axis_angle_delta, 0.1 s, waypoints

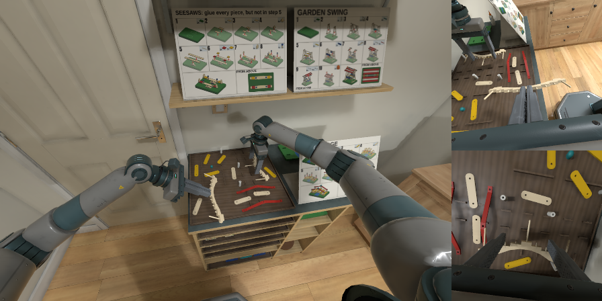R 707 -273 86, 5 2 -100, 100 -1 5, 99. L 501 -4 194, 1 -72 -69, -100 -1 0, 3. Base. Head -10 42. Camera 139 -15 737, 73 -13 -67, -17 -98 0

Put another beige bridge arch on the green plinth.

right position: -0.6 0.1 0.2; rotation: 0.40 0.92 -0.04 0.6; gripper: 9.4
left position: 0.0 0.1 0.1; rotation: 0.93 -0.37 -0.05 0.2; gripper: 0.0
base: 0.0 0.0 0.0
head: -0.4 -0.1
